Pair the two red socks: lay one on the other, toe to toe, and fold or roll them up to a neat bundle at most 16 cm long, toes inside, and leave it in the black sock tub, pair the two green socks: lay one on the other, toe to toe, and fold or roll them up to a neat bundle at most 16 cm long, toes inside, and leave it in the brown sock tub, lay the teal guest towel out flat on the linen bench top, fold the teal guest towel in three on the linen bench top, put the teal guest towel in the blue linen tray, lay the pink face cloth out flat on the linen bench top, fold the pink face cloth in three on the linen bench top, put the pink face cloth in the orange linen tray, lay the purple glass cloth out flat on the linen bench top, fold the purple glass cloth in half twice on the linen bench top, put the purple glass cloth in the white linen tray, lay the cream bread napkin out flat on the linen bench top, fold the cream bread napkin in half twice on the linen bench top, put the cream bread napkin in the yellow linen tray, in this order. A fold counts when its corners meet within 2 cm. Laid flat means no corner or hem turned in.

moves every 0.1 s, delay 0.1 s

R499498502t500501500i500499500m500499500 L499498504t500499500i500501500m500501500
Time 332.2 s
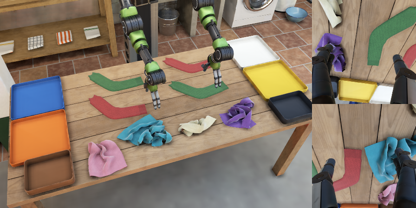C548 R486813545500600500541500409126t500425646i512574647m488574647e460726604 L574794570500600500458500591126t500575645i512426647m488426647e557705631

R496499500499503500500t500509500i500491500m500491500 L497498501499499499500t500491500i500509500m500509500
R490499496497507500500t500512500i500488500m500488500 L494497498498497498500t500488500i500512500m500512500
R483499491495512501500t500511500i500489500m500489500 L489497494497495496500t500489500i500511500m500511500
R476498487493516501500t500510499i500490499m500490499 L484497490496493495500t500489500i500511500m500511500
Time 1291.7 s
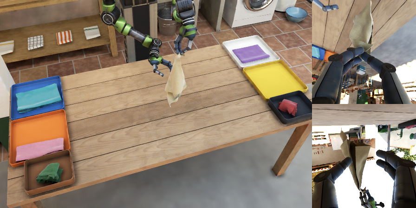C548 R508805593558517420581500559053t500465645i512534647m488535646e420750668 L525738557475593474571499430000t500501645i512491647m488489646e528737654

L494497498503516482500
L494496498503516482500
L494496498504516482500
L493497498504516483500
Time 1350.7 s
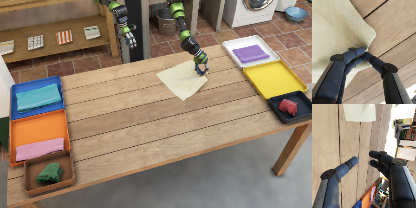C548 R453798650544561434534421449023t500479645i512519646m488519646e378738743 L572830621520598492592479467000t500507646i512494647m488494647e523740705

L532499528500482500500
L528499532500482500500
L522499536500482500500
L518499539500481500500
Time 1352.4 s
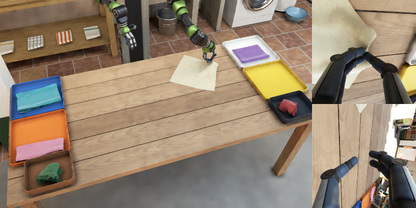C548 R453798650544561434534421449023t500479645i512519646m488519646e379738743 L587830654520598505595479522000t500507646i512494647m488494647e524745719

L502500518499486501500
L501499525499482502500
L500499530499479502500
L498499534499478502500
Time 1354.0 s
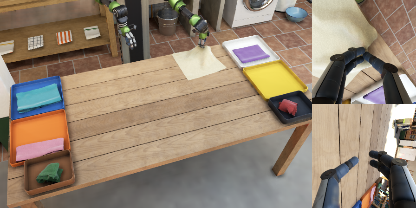C548 R453798650544561434534421449023t500479645i512519646m488519646e379738743 L578830698504600506546493588000t500506646i512494647m488494647e515749740

L476500536498483501500
L476500532498485501500
L479499526499488501500
L484500520499491501500
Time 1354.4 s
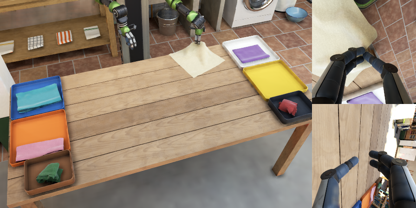C548 R453798651544561434534421449023t500479645i512519646m488519646e379738743 L570830709502600503529496596000t500506646i512494647m488494647e508749748

L490500512
hold
hold
hold
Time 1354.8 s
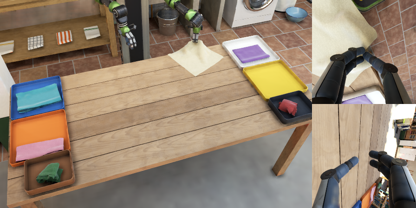C548 R452798651544561434534421449023t500479645i512519646m488519646e379738743 L567830713501600503524497597000t500506646i512494647m488494647e504748752

hold
R505503510499497499500
R512507520499493499500
R521513533498488498500
R527517542498484497500
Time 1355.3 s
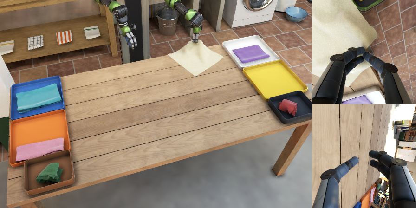C548 R454799653546561435535420450023t500479645i512519646m488519646e376738742 L567830713501600503524497597000t500506646i512494647m488494647e504748752

R532521548497481496500
R535523550497480496500
R537525550497480496500
R539525549497480496500
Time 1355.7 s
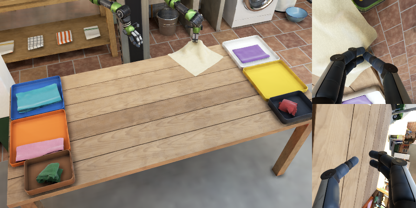C548 R464805667559557443540418460023t500479645i512519646m488519646e366736733 L567830713501600503524497597000t500506646i512494647m488494647e504748752

R541526546497479496500
R543526544497479496500
R545528542497479496500
R546529540498480496500
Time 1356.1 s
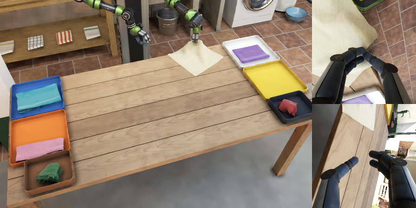C548 R477813682573552455544415472023t500479645i512519646m488519646e365739718 L567830713501600503524497597000t500506646i512494647m488494647e504748752

R547530537498482495500 L500499501
R547531536499483495500
R547532534499484495500
R548532533499484495500
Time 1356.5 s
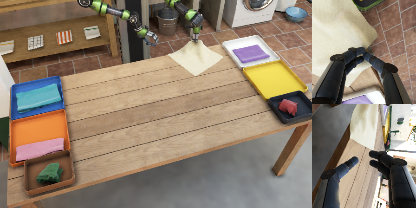C548 R492823695583547470544412484023t500479645i512519646m488519646e376744710 L567830713501600503524497597000t500506646i512494647m488494647e504748752

R548533532499485495500
R548533531499485495500
R545531528499486496500
R542528524499487496500
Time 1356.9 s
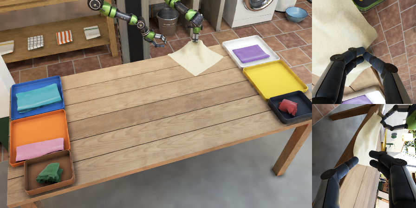C548 R508834705590541483541409492023t500479645i512519646m488519646e393748709 L567830713501600503524497597000t500506646i512494647m488494647e504748752

R534523518500489497500
R526518513500492498500
R515511508500495499500
hold
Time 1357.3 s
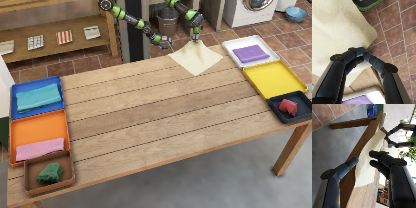C548 R520842712593537495537407498023t500479645i512519646m488519646e409749710 L567830713501600503524497597000t500506646i512494647m488494647e504748752

hold
hold
hold
hold
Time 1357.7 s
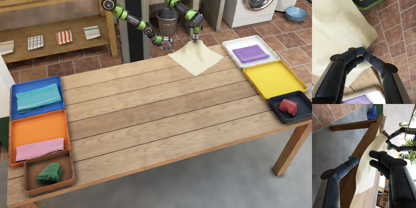C548 R522843713593537497537407499023t500479645i512519646m488519646e412749710 L567830713501600503524497597000t500506646i512494647m488494647e504748752

hold
hold
hold
R499500501
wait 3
L499502504499498500500
L499505507498496500500
L498509510497494500500
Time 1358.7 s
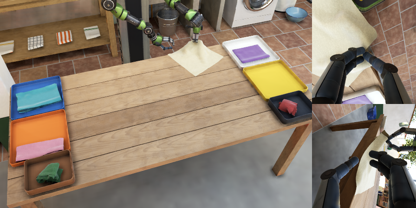C548 R522843713593537497537407499023t500479645i512519646m488519646e412749710 L567830713501600503523497597000t500506646i512494647m488494647e504748752

L497513511497492500500
L497517509498491500500
L498519506499491500500
L499519502499492500500
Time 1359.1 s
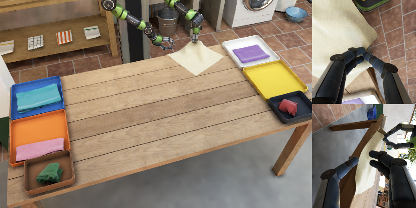C548 R522843713593537497537407499023t500479645i512519646m488519646e412749710 L566834716500600500516500599000t500506646i512494647m488494647e503748752

L500519498500493500500
L500517492
L501514487500497500500
L501509484
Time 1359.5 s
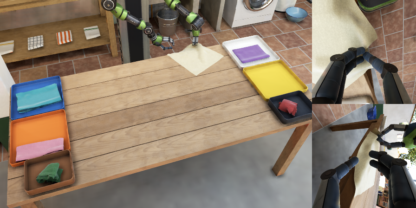C548 R522843713593537497537407499023t500479645i512519646m488519646e412749710 L567841715500600500507500600000t500506646i512494647m488494647e506748749

L501505484
L501502486
L501501489
L501500493
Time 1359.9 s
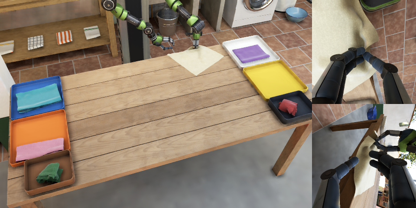C548 R522843713593537497537407499023t500479645i512519646m488519646e412749710 L567843710500600500506500600000t500507646i512494647m488494647e510749746

hold
hold
hold
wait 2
L499499498
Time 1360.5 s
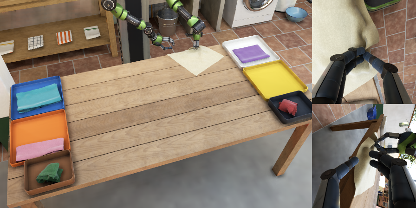C548 R522843713593537497537407499023t500479645i512519646m488519646e412749710 L568844709500600500506500600000t500507646i512494647m488494647e511749745

L500499496
L500499493
L501499490
L501499488
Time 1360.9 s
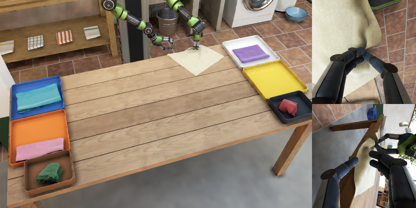C548 R522843713593537497537407499023t500479645i512519646m488519646e412749710 L568843707500600500506500600000t500507646i512494647m488494647e512749744

L501499488
L500499488
L500499488
L500499490
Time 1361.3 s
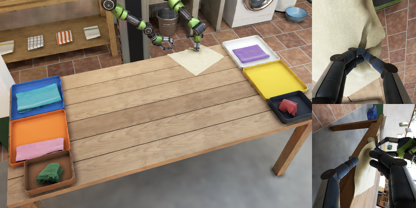C548 R522843713593537497537407499023t500479645i512519646m488519646e412749710 L568843703500600500506500600000t500506646i512494647m488494647e514749742

L500499493
hold
hold
hold
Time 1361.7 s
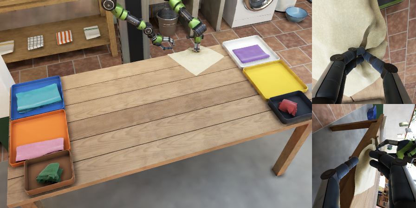C548 R522843713593537497537407499023t500479645i512519646m488519646e412749710 L569843701500600500506500600000t500506646i512494647m488494647e515749741

hold
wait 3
L500500498
L500500496
L500499492
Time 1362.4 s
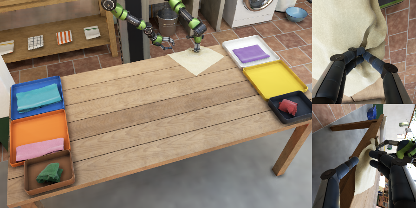C548 R522843713593537497537407499023t500479645i512519646m488519646e412749710 L569843700500600500506500600000t500506646i512494647m488494647e515749740

L500499490
L500499489
L500499488
L501499488
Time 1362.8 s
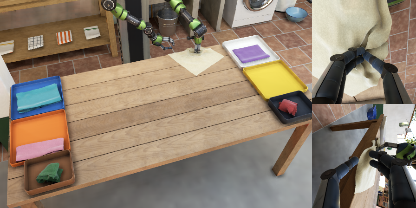C548 R522843713593537497537407499023t500479645i512519646m488519646e412749710 L569843697500600500506500600000t500506646i512494647m488494647e517749738

L501499488
L500499491
L500499493
hold
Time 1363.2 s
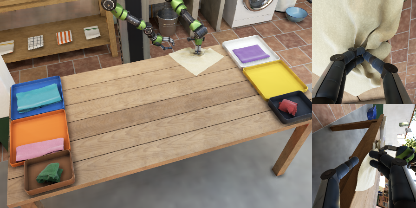C548 R522843713593537497537407499023t500479645i512519646m488519646e412749710 L570843693500600500506500600000t500506646i512494647m488494647e519748736

hold
hold
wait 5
R495493497500502502500 L499499502499501500500
R490484492500504505500 L499499504498503499500
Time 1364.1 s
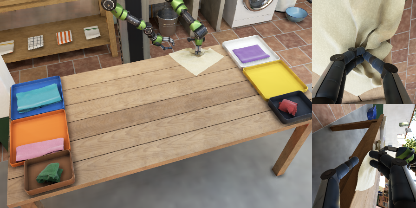C548 R522843713593537497537407499023t500479645i512519646m488519646e412749710 L570843693500600499506501600000t500506646i512494647m488494647e520748735

R484474485501507508500 L499499506496505498500
R479467478502510510500 L500499508494507498500
R477465473502512512500 L500499509493508497500
R477467468502513513500 L501499508493508497500
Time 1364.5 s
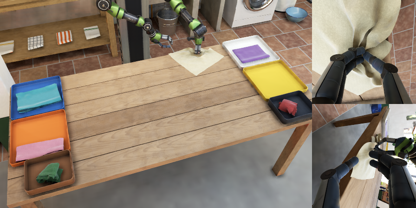C548 R517836708588546490545411494023t500479645i512519646m488519646e404749710 L570843694502600495512505599000t500506646i512494647m488494647e517749738

R479476463502513514500 L501499509493508497500
R480485459503513514500 L502499508493508496500
R482493455504513513500 L501499508494508496500
R485497452505512513500 L501499507495508496500
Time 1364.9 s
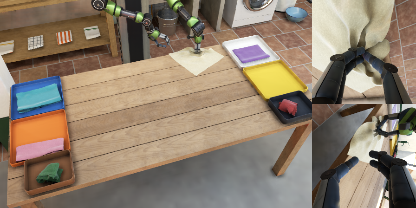C548 R510829696578559480557419485023t500479645i512519646m488519646e397748710 L571843696504599487521512597000t500506646i512494647m488494647e513749744

R488499449505512512500 L501499507495507497500
R490500447505511512500 L501499507495507497500
R492501446504511512500 L501499506495506497500
R495502446504510511500 L501500505496506497500
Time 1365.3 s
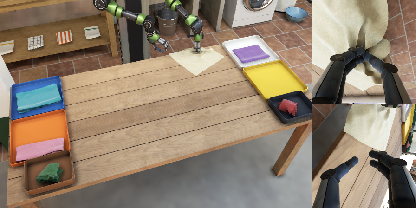C548 R506829679566570475565429473023t500479645i512519646m488519646e401749711 L571843698506598481529516594000t500506646i512494647m488494647e508749748

R496503449503510510500 L501500505496506497500
R497504454503509509500 L501500504496505497500
R498504462503507508500 L500500503497504498500
R499503471502505506500 L500499502
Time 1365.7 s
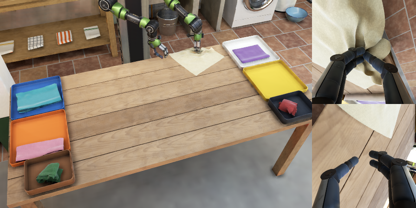C548 R505830663556578471569437463023t500479645i512519646m488519646e411749708 L572843700508597477536519591000t500506646i512494647m488494647e505748751

R499501482 L500499502499502499500
hold
hold
hold
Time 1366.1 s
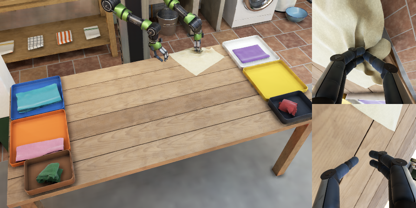C548 R505831657551581471570441460023t500479645i512519646m488519646e416748705 L572843700508597475538520590000t500506646i512494647m488494647e504748751

hold
hold
hold
L498499500 B500501500
L496499500 B501502500
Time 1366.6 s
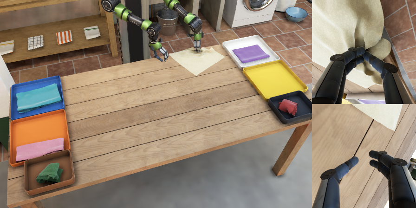C548 R505831656551581471570441460023t500479645i512519646m488519646e416748705 L572843700508597475538520590000t500506646i512494647m488494647e504748752

L495499501 B501503500
R500500501 L494500501 B501504500
L493500501 B502505500
L491500501 B502507500
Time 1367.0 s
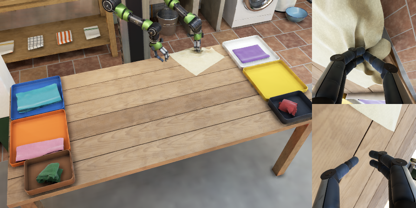C548 R507831657551581471570441460023t500479645i512519646m488519646e418748705 L572843700508597475538520590000t500506646i512494647m488494647e505748752

L490500500 B502508500
L489499500 B502508500
L488499501 B503509500
L486499501 B503510500
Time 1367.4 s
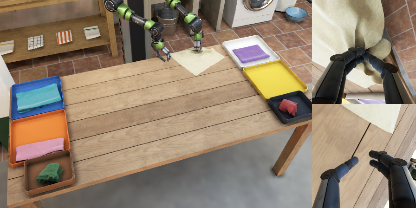C548 R510831657551581471570441460023t500479645i512519646m488519646e421748705 L573843700508597475538520590000t500506646i512494647m488494647e507748754

L484500501 B503510500
L483500500 B504511500
L482499500 B504512500
L482500501 B504513500
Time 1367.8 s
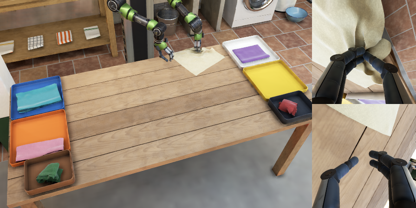C548 R515831657551581471570441460023t500479645i512519646m488519646e426748705 L573843700509597475538520590000t500506646i512494647m488494647e511747757

L481500501 B504514500
L480499501 B504514500
L480499501 B504514500
L478499501 B505515500
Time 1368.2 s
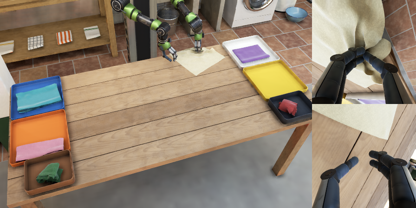C548 R522831657551581471570441460023t500479645i512519646m488519646e432748705 L573843700509597475538520590000t500506646i512494647m488494647e516747760

L477500501 B505516500
L477500500 B505516500
L477500500 B505516500
L477499501 B505516500
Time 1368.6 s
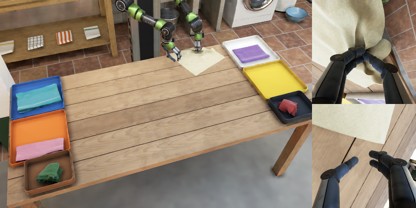C548 R529831657551581471570441460023t500479645i512519646m488519646e439748705 L573843700509597475538520590000t500506646i512494647m488494647e524746764

L477499501 B505516500
L476499501 B505516500
L476500501 B505516500
L477500501 B505516500
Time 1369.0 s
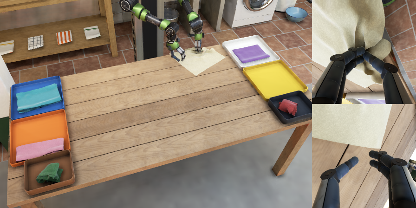C548 R536831657551581471570441460023t500479645i512519646m488519646e447748705 L573843700509597475538520590000t500506646i512494647m488494647e533745768

L477500501 B505516500
L477500500 B505516500
L478499500 B504515500
L478499500 B504515500
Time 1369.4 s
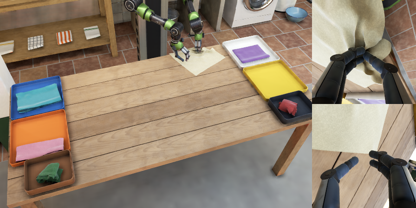C548 R544831657551581471570441460023t500479645i512519646m488519646e454748705 L573843700509597475538520590000t500506646i512494647m488494647e543745771

L478499501 B504514500
L479500501 B505514500
L480500501 B504513500
L481500500 B504513500
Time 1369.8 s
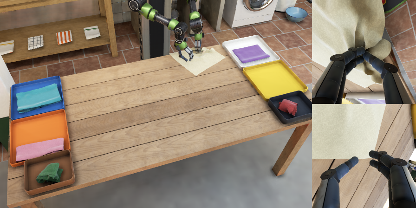C548 R550831657551581470570441460023t500479645i512519646m488519646e461748705 L573843700509596475538520590000t500506646i512494647m488494647e553744773

L482500501 B504512500
L483499501 B504511500
L484499501 B503510500
L485499501 B503509500
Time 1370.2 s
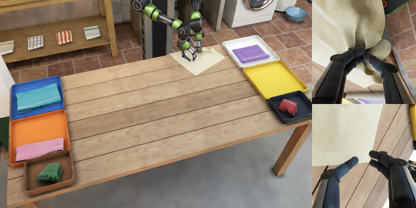C548 R556831657551581471570441460023t500479645i512519646m488519646e466748705 L573843700509597475538520590000t500506646i512494647m488494647e562744773

L486500501 B502509500
L487500501 B502508500
L489500500 B502507500
L490499500 B502505500
